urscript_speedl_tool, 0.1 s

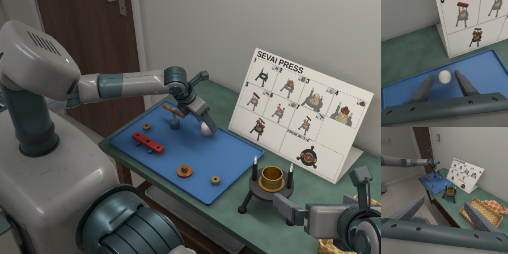R 203 712 613, -17 58 80, 98 16 9, 128. L 13 1080 1293, 36 89 27, 60 0 -80, 68. Base. Camera 1133, -3 65 76, 100 4 0

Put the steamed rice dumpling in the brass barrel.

speedl(in_tool([0.000, 0.000, 0.000, 0.00, 0.00, 0.00]), a=5) # right
rq_move(0) # right
speedl(in_tool([-0.003, 0.001, 0.008, 0.00, 0.00, 0.00]), a=5) # left
rq_move(181) # left
set_base([0.000, 0.000, 0.00])
